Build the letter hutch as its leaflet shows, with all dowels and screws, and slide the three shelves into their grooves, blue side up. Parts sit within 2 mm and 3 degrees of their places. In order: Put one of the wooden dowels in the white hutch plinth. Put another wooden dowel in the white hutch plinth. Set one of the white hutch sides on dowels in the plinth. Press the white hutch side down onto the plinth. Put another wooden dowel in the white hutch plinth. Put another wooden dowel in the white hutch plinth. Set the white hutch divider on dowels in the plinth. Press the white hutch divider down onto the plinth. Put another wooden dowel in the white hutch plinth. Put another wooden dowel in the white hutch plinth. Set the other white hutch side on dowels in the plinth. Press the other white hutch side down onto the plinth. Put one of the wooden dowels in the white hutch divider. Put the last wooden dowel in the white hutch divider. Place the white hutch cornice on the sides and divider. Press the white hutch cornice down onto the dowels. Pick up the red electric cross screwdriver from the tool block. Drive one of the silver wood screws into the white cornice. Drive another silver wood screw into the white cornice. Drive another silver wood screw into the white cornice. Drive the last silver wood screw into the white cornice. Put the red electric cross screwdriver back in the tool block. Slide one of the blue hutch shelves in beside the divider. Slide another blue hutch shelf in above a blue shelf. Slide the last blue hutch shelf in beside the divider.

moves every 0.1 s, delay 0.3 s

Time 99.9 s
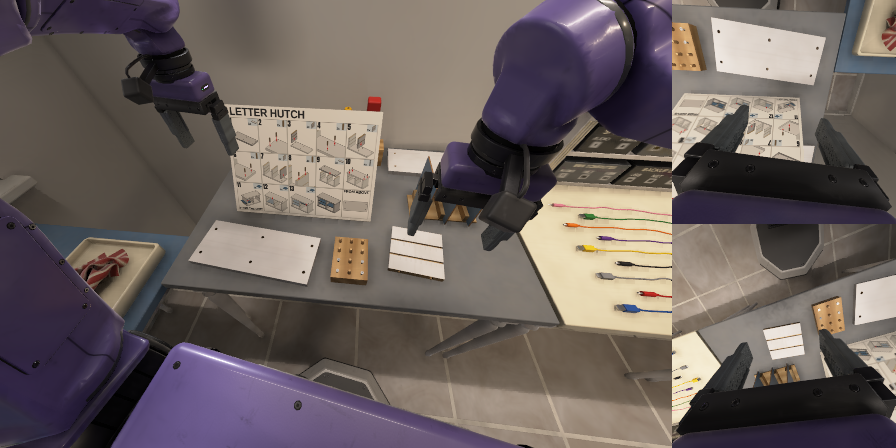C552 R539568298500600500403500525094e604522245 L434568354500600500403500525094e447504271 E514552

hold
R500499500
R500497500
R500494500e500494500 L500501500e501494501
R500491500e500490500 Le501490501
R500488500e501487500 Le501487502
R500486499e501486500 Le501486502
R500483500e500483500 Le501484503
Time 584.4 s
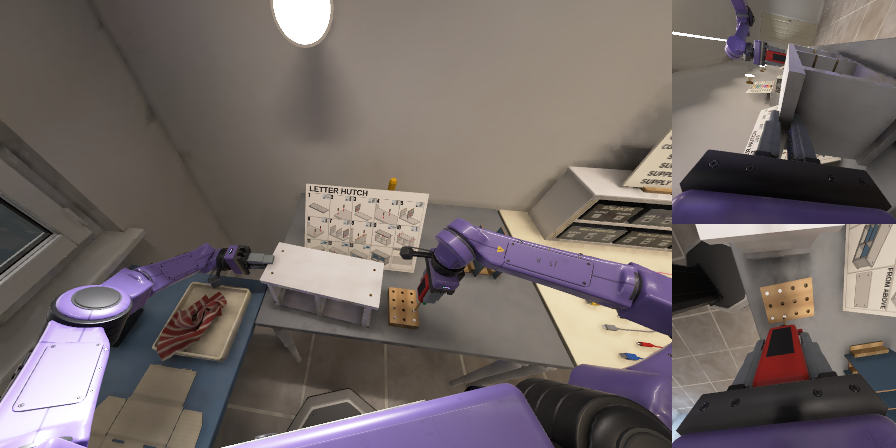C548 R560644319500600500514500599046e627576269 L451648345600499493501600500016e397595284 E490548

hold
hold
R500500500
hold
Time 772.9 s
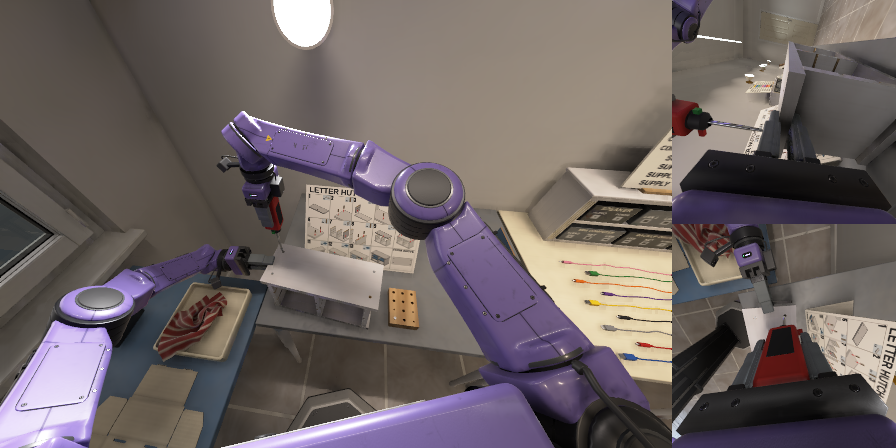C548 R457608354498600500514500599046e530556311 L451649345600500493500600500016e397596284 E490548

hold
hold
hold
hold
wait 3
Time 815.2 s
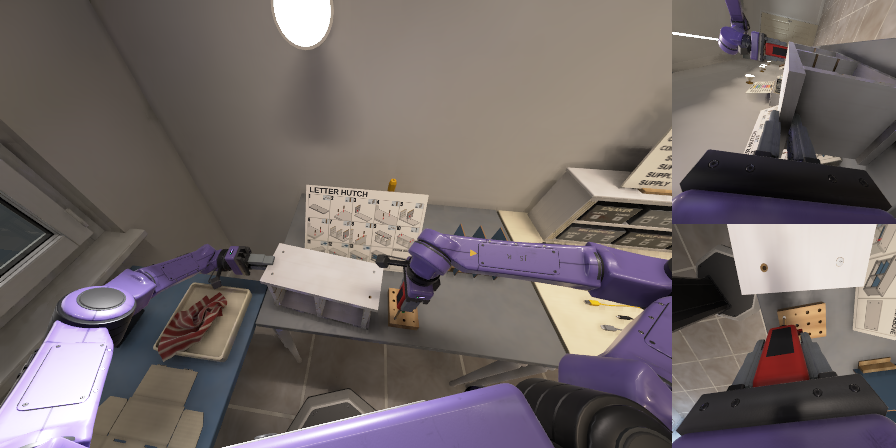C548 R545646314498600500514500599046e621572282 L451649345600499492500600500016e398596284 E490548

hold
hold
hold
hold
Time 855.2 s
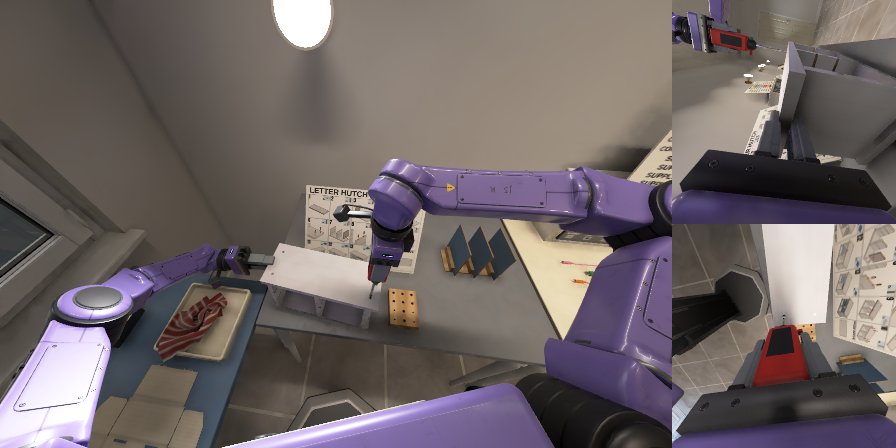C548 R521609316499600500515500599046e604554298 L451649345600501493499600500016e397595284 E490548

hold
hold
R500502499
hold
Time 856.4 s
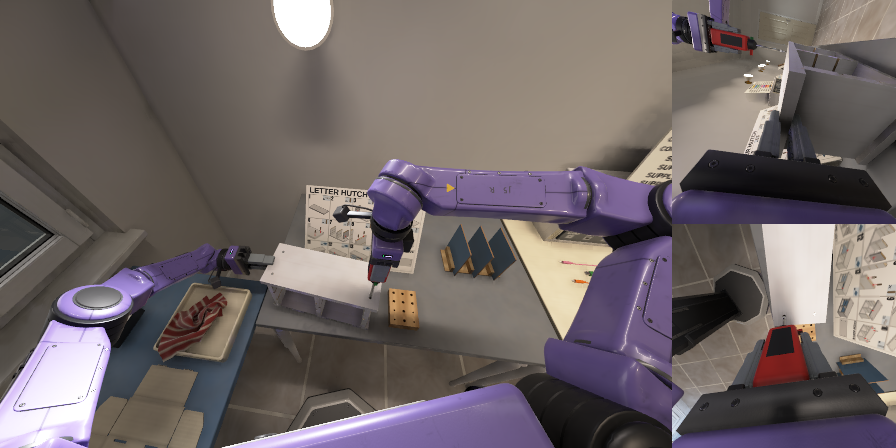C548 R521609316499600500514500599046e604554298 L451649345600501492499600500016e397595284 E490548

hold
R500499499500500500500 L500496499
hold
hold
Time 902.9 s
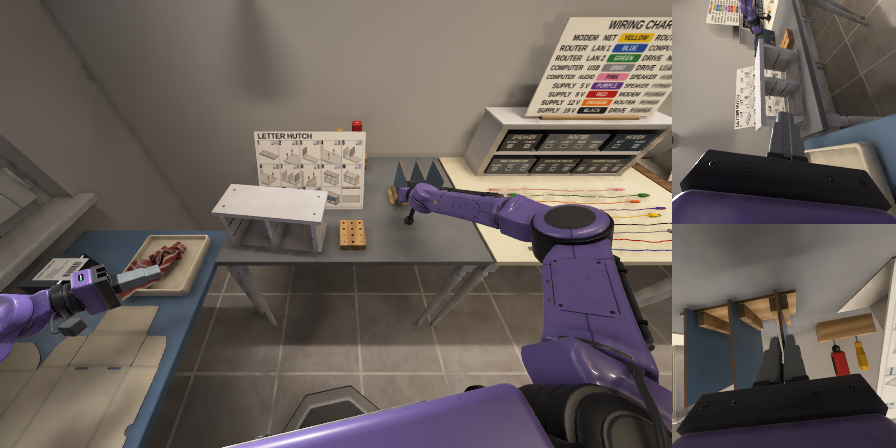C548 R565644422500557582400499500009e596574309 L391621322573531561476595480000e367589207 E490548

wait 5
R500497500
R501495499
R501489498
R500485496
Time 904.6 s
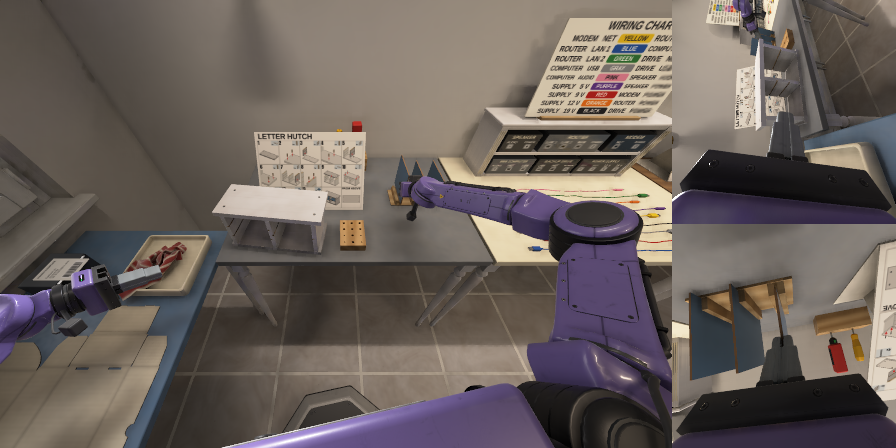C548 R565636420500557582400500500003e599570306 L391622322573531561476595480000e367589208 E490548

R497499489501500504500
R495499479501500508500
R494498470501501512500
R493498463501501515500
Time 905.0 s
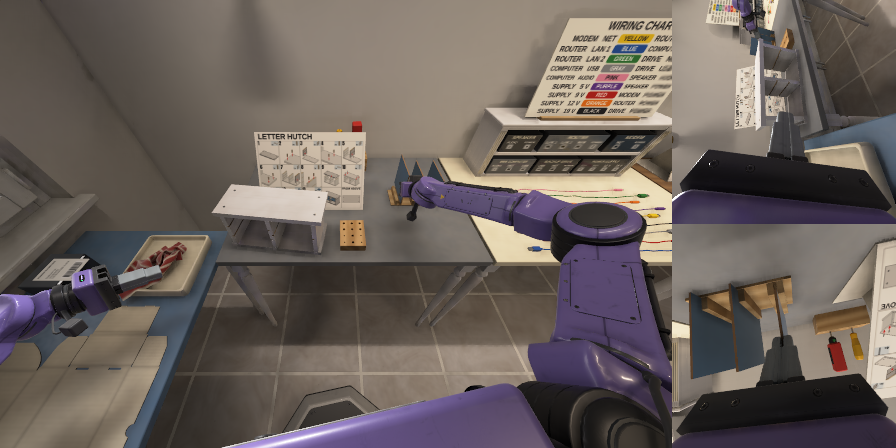C548 R565636418499557582400497501003e601570305 L392622322573531561476595480000e368589207 E490548

R491497460501501517500
R491498459501501517500
R491498459501501517500
R491499461501501517500
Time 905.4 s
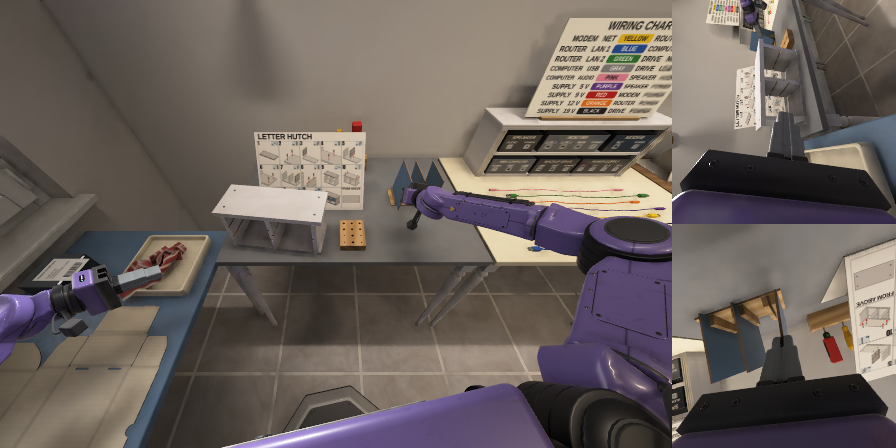C548 R562635406490555583402480502003e611572296 L391622322573531561476595480000e367589208 E490548

R490500463501500517500
R488503465501500517500
R486503466502501517500
R485503468501501517500
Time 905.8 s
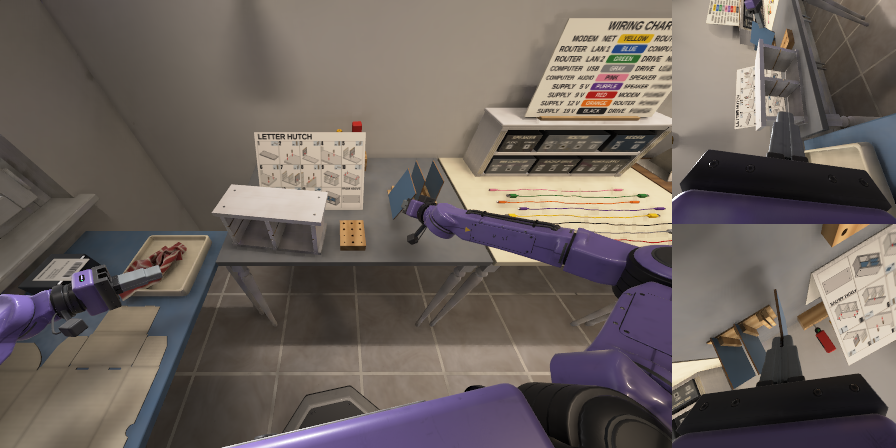C548 R558635391480551584409460503003e619575285 L391621322573531561476595480000e367589208 E490548

R485503469501501517500
R486502469501501518500
R486503468502501518500
R486503468502501517500
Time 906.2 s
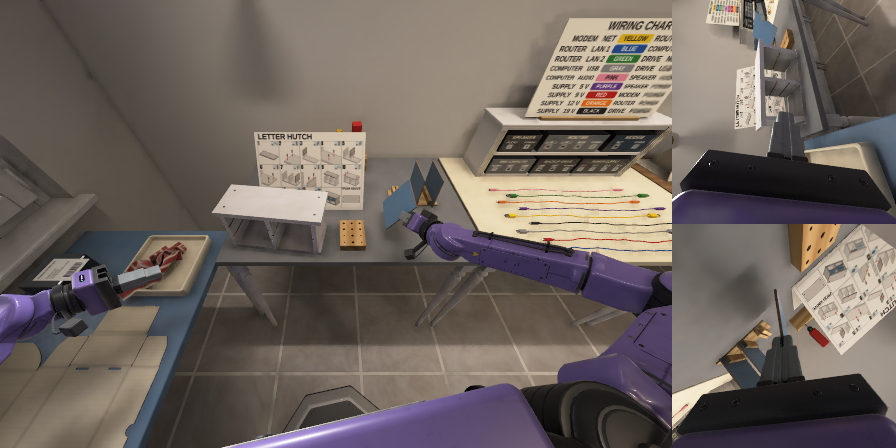C548 R553636379471544585420441503003e624578277 L391621322573531561476595480000e367589208 E490548

R486503469501501517500
R486503470501501517500
R486502470501500517500
R487502469501500517500
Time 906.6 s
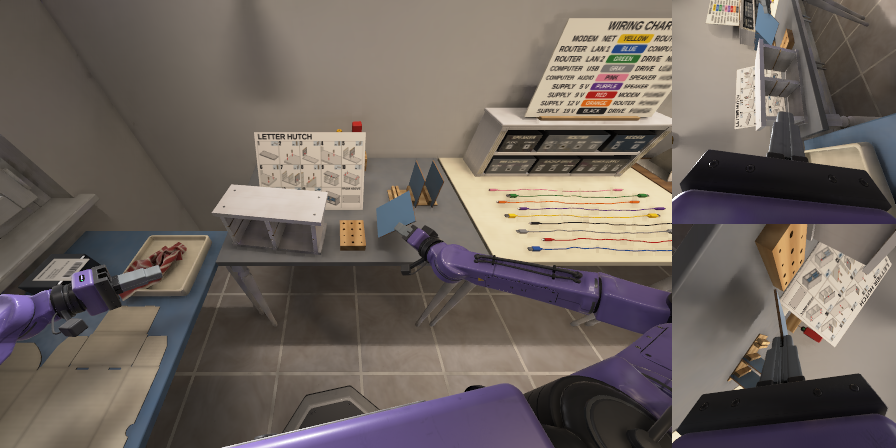C548 R548637368464536586433426503003e625580273 L391621322573531561476595480000e367589208 E490548

R487501469501501517500
R486501469502501518500
R484501470502501517500
R480503472501501515500
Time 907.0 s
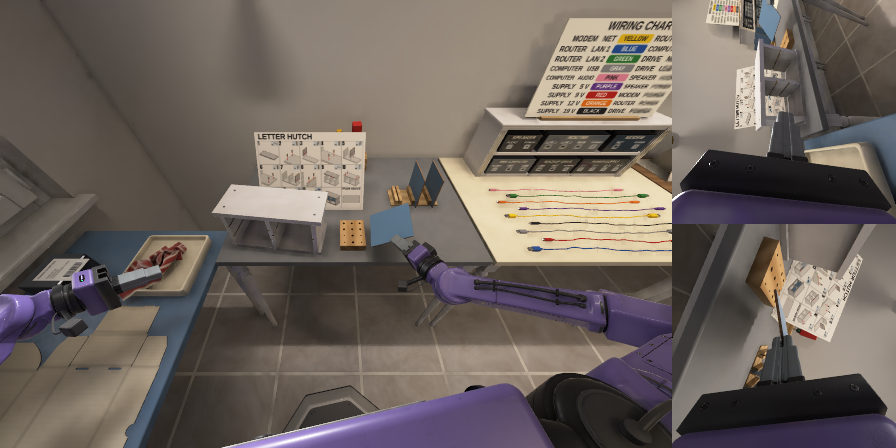C548 R544637357458527587450413503003e627581269 L391622322573531561476595480000e367589208 E490548

R476504473501500512500
R471505474501500509500e491516519
R468505475501500508500
R466506475500501508500
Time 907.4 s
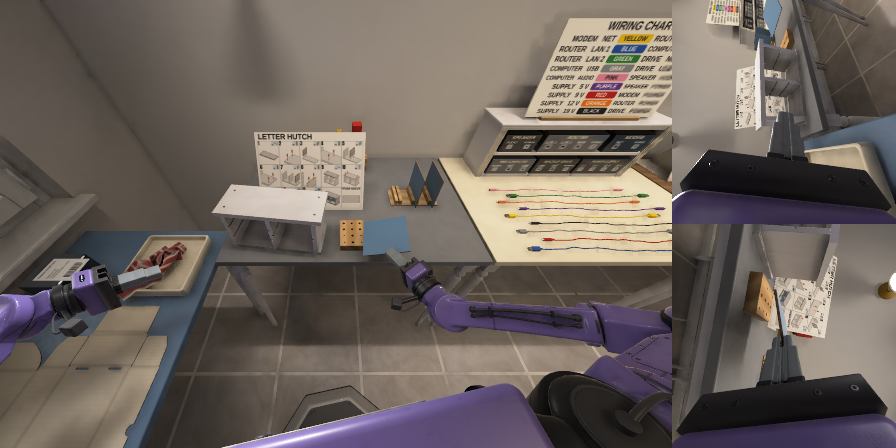C548 R536638345455515588471404502003e626583271 L391621322573531561476595480000e367589208 E490548

R466506476500501508500
R466506476501500507500
R466505476501500507500
R466505476501500508500
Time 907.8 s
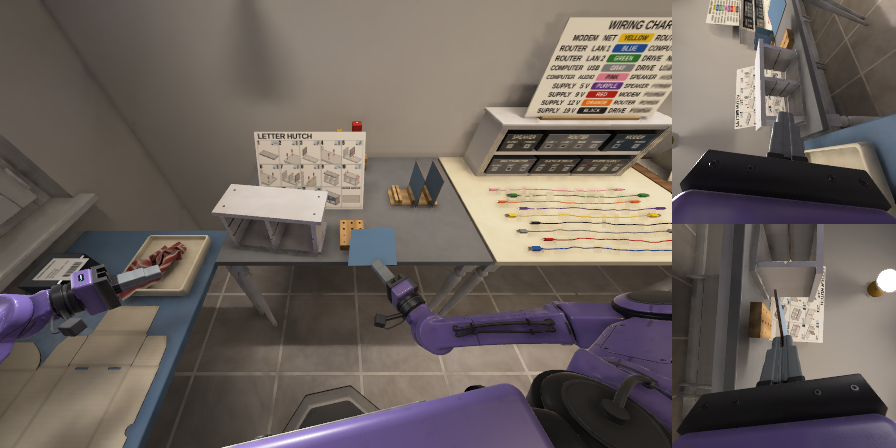C548 R525640337454511588480402501003e622589278 L391621322573531561476595480000e367589207 E490548

R466505477500500508500e472533517
R465505478500500508500e470534513
R465505480500500507500e468534510
R464505483501500506500
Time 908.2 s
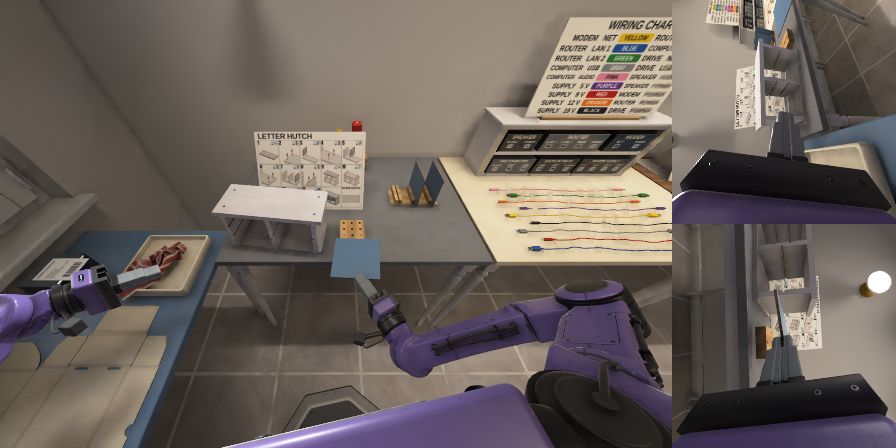C548 R511642327454504589491400500003e610602289 L391621322573531561476595480000e367589207 E490548

R463505488501500504500
R461503495
R460502502500500501500
R459502506
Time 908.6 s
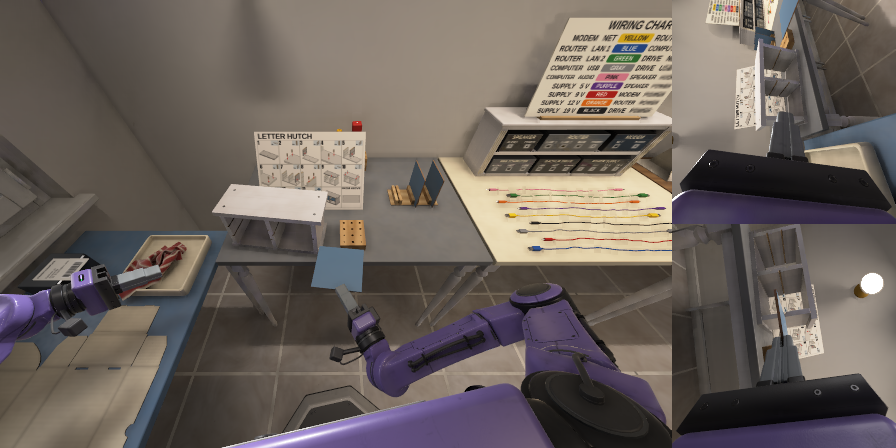C548 R498644321454500589499400499003e598614293 L391621322573531561476595480000e367589207 E490548

R459503506
R459503506e464514505
R460504506
R460503506
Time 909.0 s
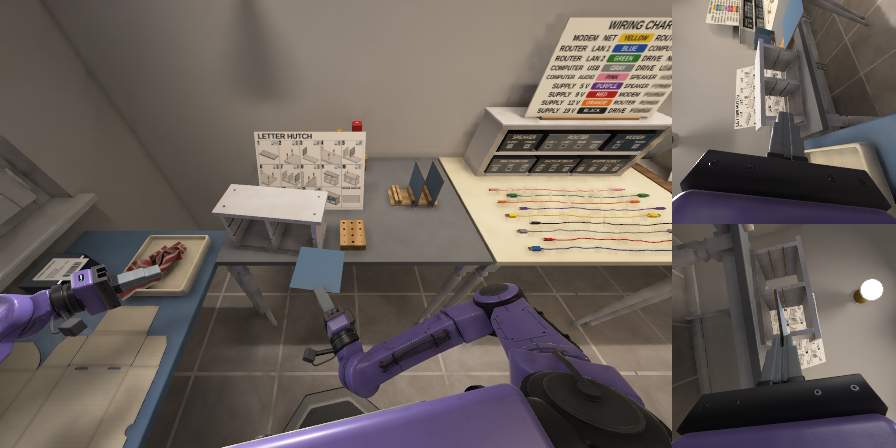C548 R484645322455499589500400499003e587619296 L391621322573531561476595480000e367589207 E490548

R461503505
R460503505
R460504505
R459503506e463505497
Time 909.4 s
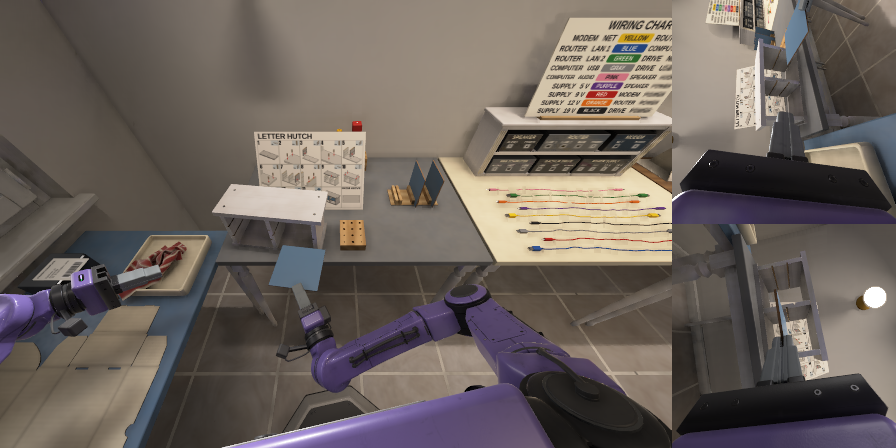C548 R467646325455499589500400499003e570625299 L391621322573531561476595480000e367589207 E490548

R459504507e463504495
R459503506e463502495
R459502507e463500495
R460501509
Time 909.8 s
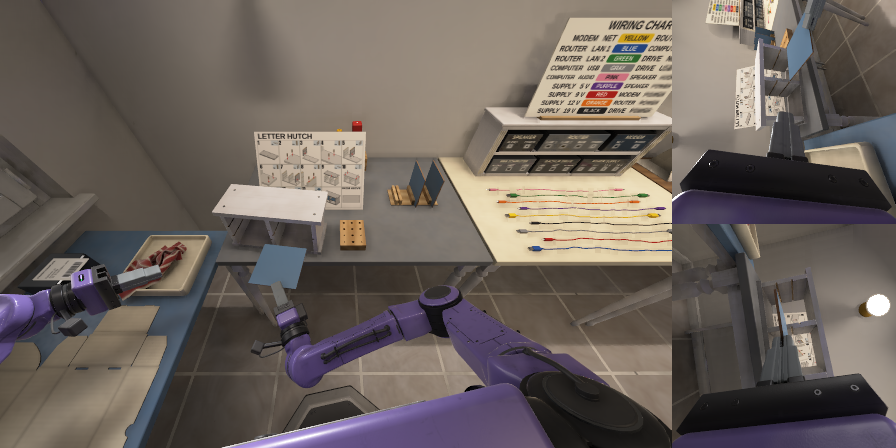C548 R452648327455499589500400499003e556627298 L392621322573531561476595480000e368589207 E490548

R461502511
R464502513
R468501515
R475501514
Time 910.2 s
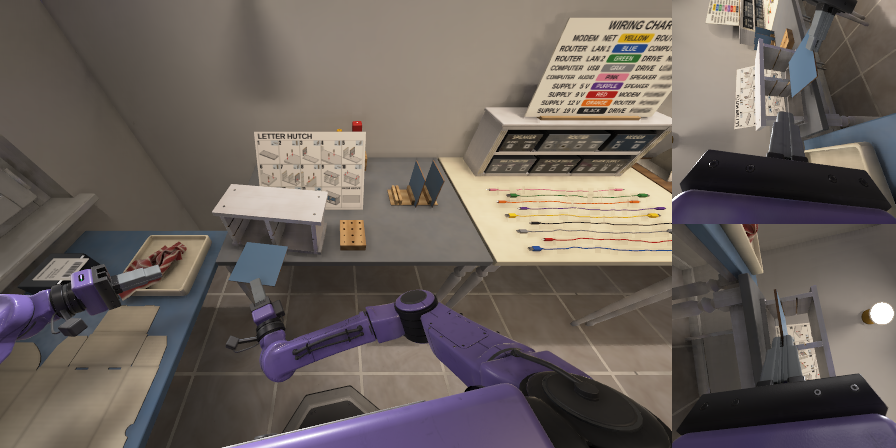C548 R437649330455499589500400499003e541626296 L392621322573531561476595480000e368589207 E490548

R483500511
R492500506
R498500503
hold
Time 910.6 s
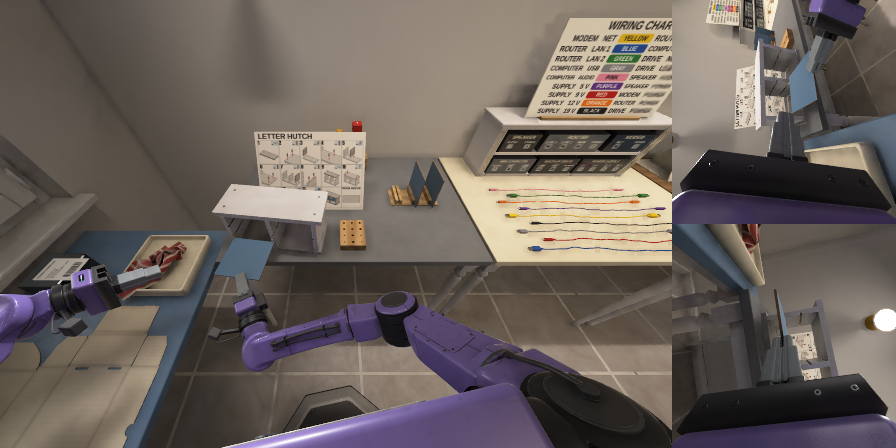C548 R427649335455500589500400499003e531624294 L392621322573531561476595480000e368589207 E490548

hold
R500500502
R500501503
R500501503
R500500502
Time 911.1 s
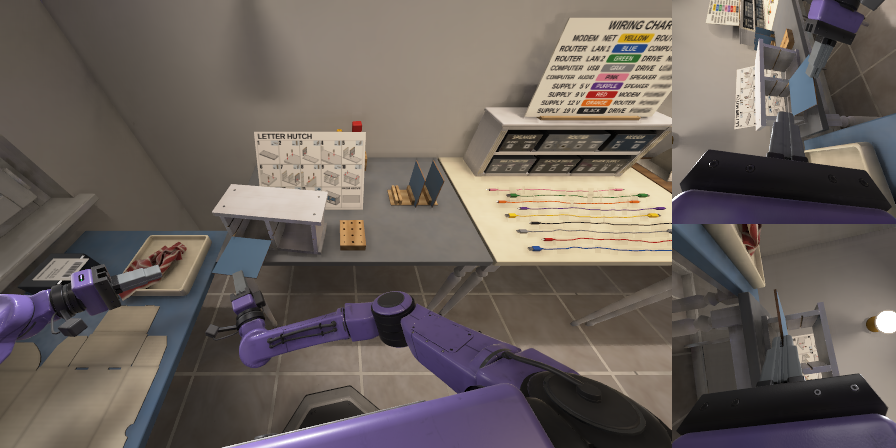C548 R426649336454500589500400500003e531623294 L391621322573531561476595480000e367589207 E490548

hold
hold
hold
hold
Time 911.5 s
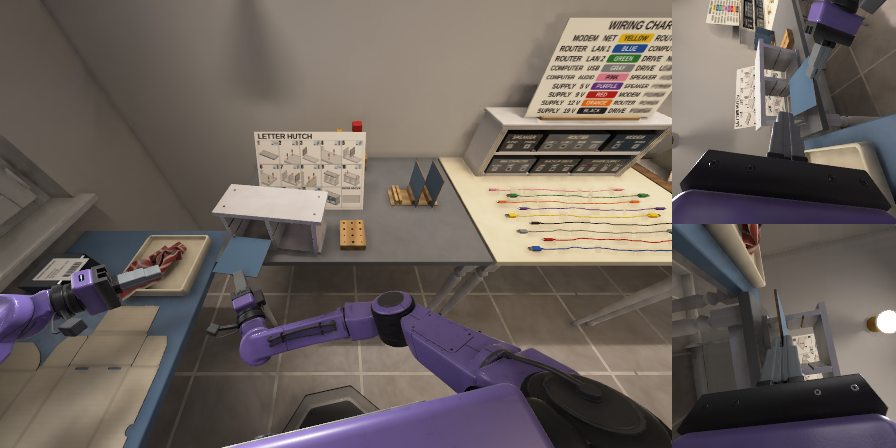C548 R426649337454500589500400500003e531623294 L391621322573531561476595480000e368589207 E490548

hold
R500500500500499500500
hold
R500500501
hold
R500500501
R500500501
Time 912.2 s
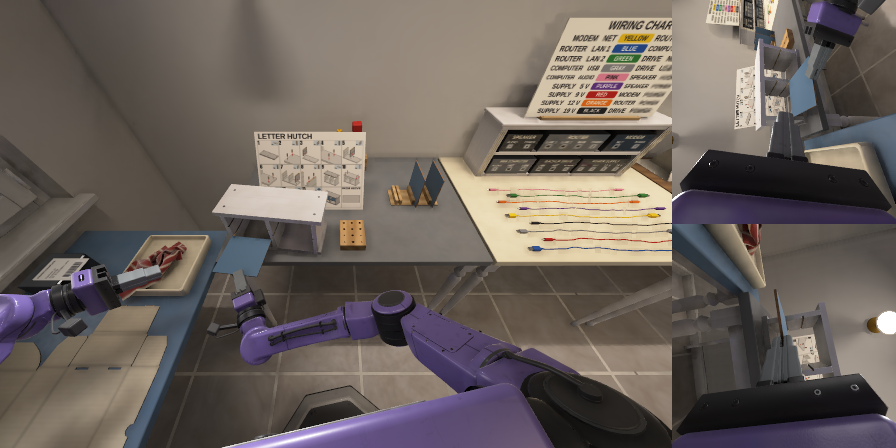C548 R426649337453500589500400500003e531623294 L391621322573531561476595480000e367589207 E490548

R501500502
R501500502
R501500502
R501500503
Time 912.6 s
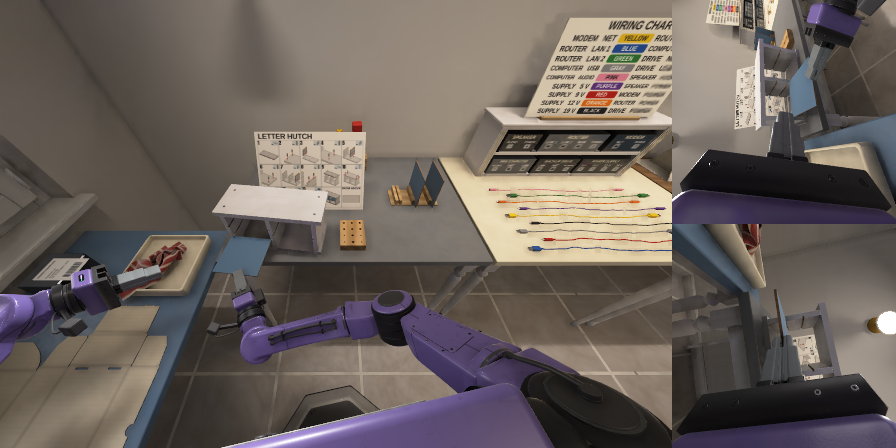C548 R426650337453500588500400500003e531623294 L392621322573531561476595480000e368589207 E490548

hold
R501500504
R501500504
R501499505
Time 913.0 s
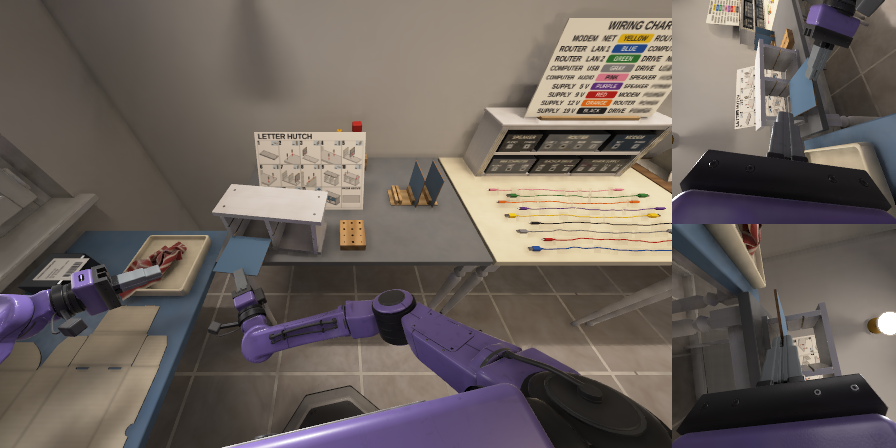C548 R426650338453500588500400500003e531623295 L391621322573531561476595480000e368589208 E490548

R500500500500500500500
R500500499500501500500
R500500498
hold
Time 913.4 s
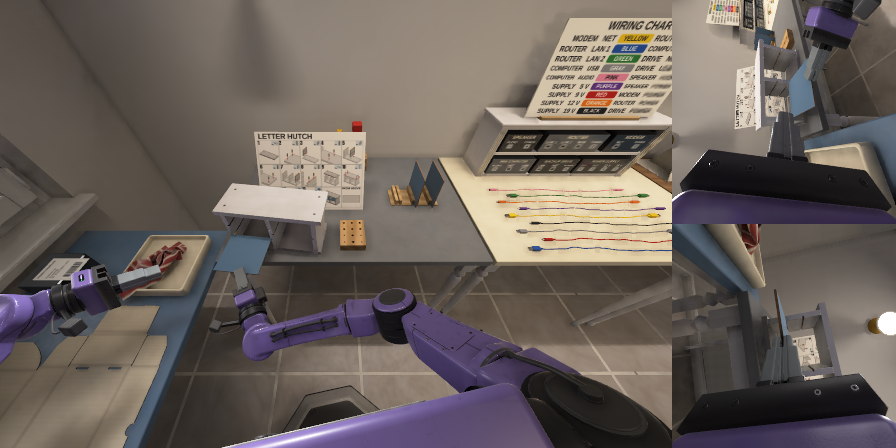C548 R426649339453500588500400500003e531623295 L392621322573531561476595480000e368589208 E490548

hold
hold
R501499500
R501499501
hold
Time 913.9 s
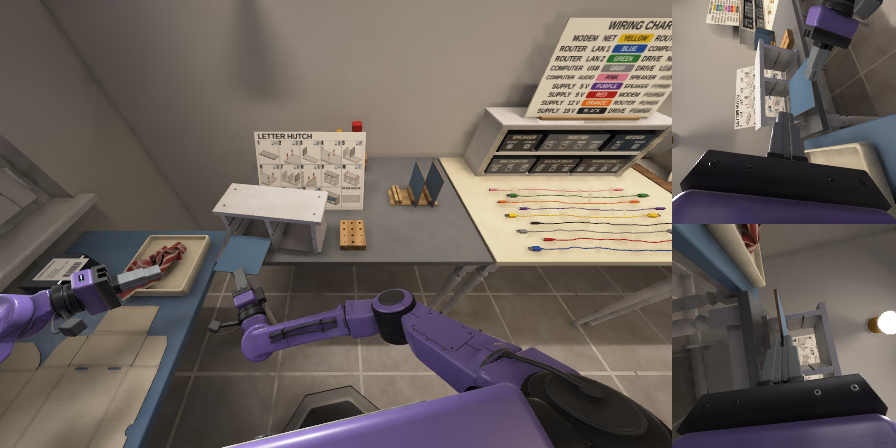C548 R426649338453500588500400500003e531623295 L391621322573531561476595480000e368589207 E490548

hold
R501500500
hold
hold
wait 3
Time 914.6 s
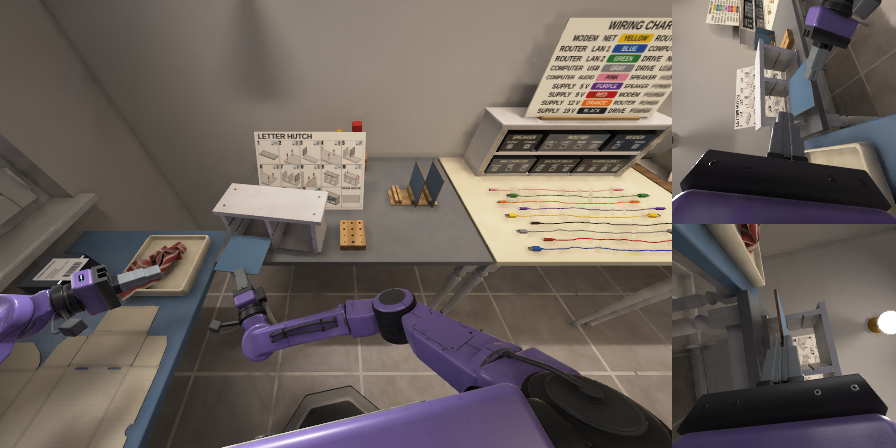C548 R426649339453500588500400500003e531623295 L392621322573531561476595480000e368589207 E490548

hold
R501499501
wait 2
R501500501
R501500502
hold
R501499502
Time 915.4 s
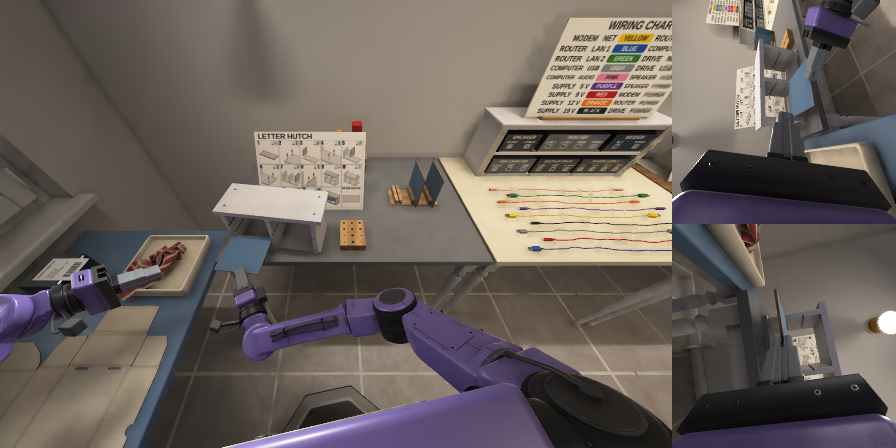C548 R426649339453500588500400500003e532622295 L392621322573531561476595480000e368589207 E490548

R501499502500501500500
R500499502
R501500502
hold
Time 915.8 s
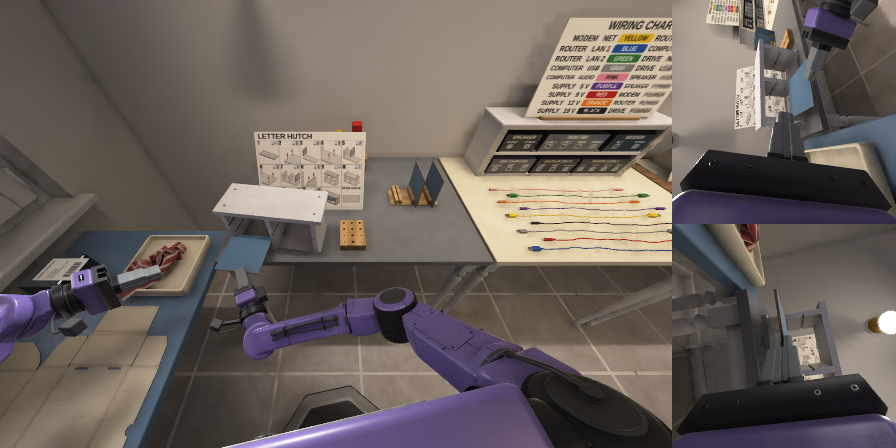C548 R426649340453500588500400500003e532622296 L392621322573531561476595480000e368589207 E490548

hold
hold
hold
hold
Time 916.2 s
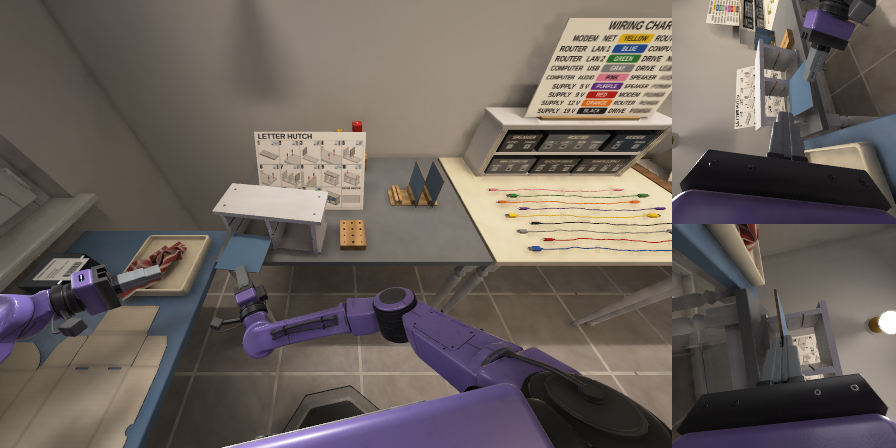C548 R426649340453500588500400500003e532622296 L392621322573531561476595480000e368589207 E490548

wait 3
R500500502
R500500503
R500500504
R500500503500501500500
R499499503
R499499503500501500500
R499499504
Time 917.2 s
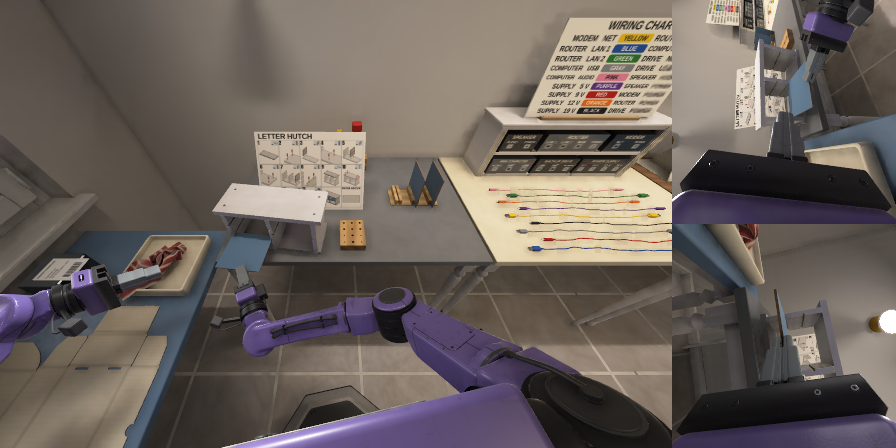C548 R426650341454500589500400500003e531622296 L392621322573531561476595480000e368589207 E490548

R500500504501501501500
R501500505
R502500505
R502499506
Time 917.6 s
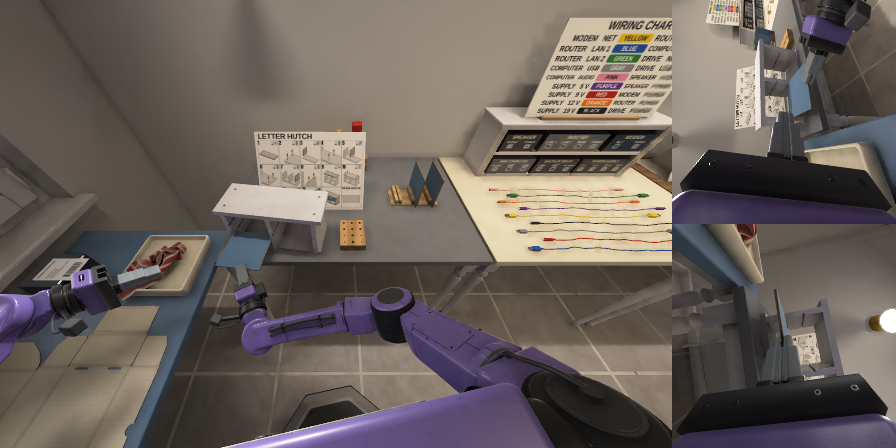C548 R426649343455500589500400500003e530622295 L391621322573531561476595480000e368589207 E490548

R502499507
R501499507
R501499507
R501499506
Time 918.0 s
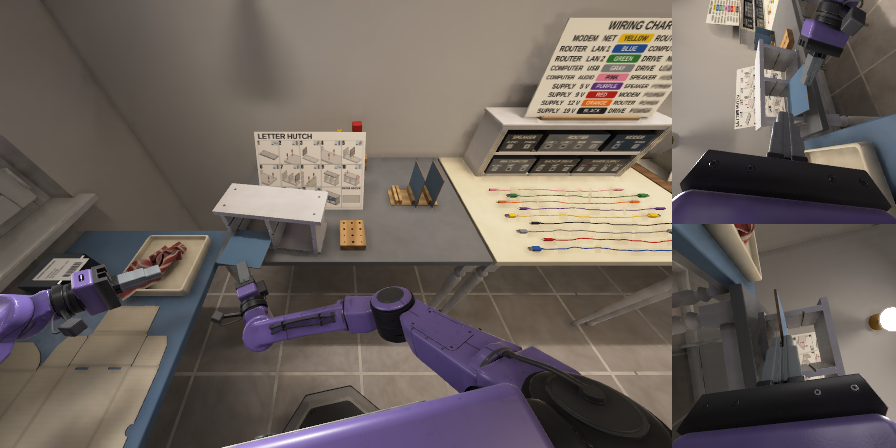C548 R426649345455499589500400500003e530621296 L391621322573531561476595480000e368589207 E490548

R501499506
R501499506
R501499506
R501499506
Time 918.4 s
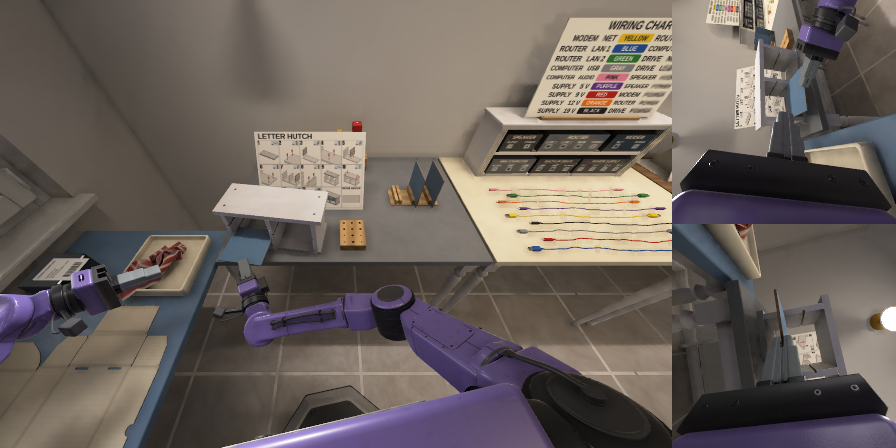C548 R427649347455500589500400500003e530621296 L392621322573531561476595480000e368589207 E490548

R501499507
R501499507
R501499507
R501499506
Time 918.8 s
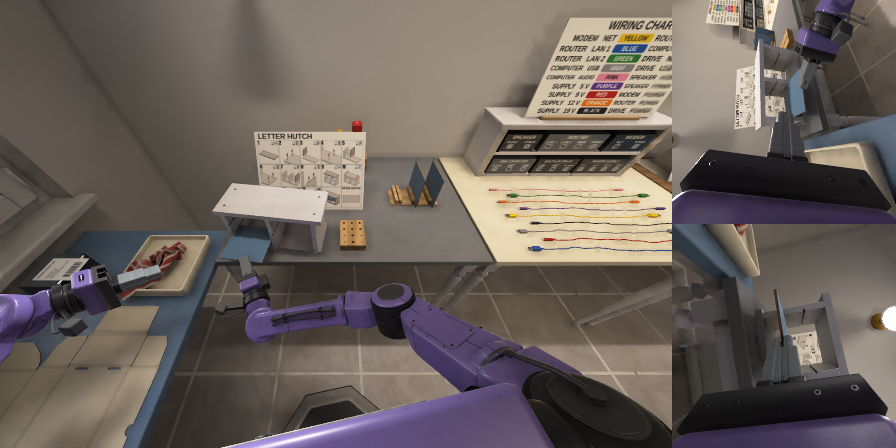C548 R427649350455500589500400500003e530620297 L392621322573531561476595480000e368589207 E490548

R502499506
R502500506
R502500506
R501500506
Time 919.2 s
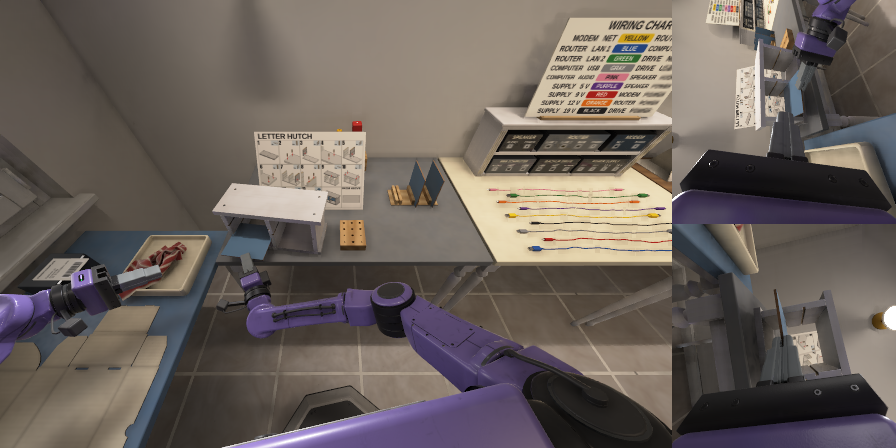C548 R427649352455500589500400500003e530619297 L392621322573531561476595480000e368589207 E490548

R501499506
R501499505
hold
hold
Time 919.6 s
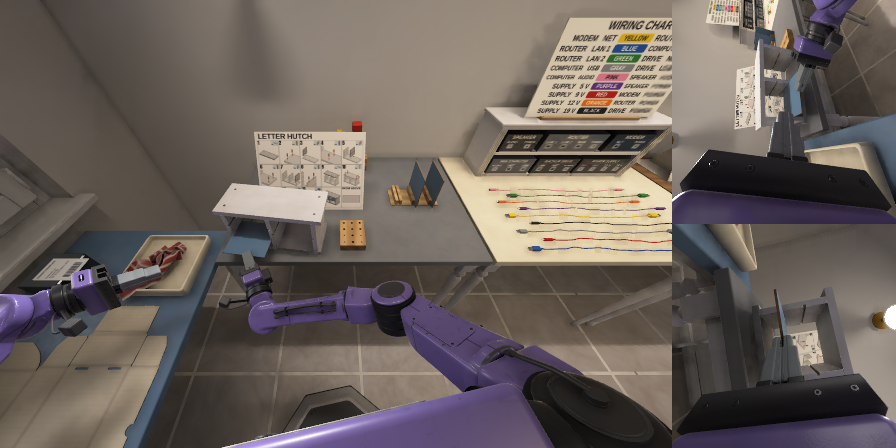C548 R428649355455499589500400499003e530619298 L391621322573531561476595480000e368589207 E490548

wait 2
R500499501
R500499503
R501499505e501502499
R501500506
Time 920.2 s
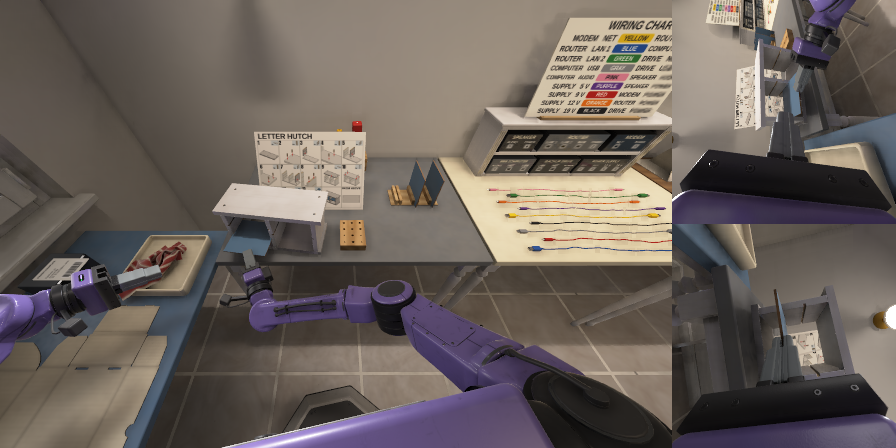C548 R428649355455499589500400500003e530619298 L392621322573531561476595480000e368589207 E490548

R502500507
R502500506
R502499506
R501499506
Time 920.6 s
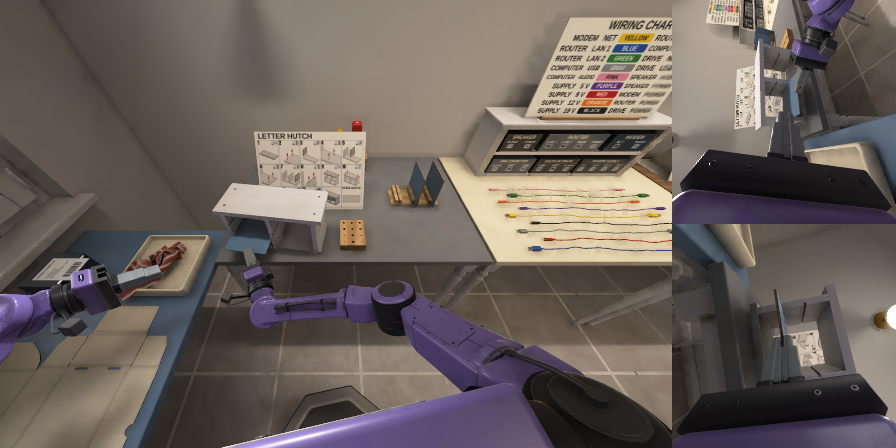C548 R428649357455499589500400499003e530619298 L391621322573531561476595480000e368589207 E490548

R501499507
R501499506
R501499506
R501499506
